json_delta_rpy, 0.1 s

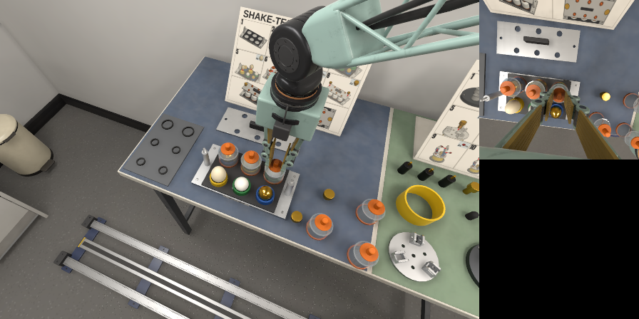R 757 -385 103, 0 0 -100, -100 0 0, 30. Base. Camera 713 -27 680, 20 -47 -86, -92 -39 0

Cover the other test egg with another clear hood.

{"arm": {"position": {"x": -2.3, "y": 0.2, "z": 8.9}}}
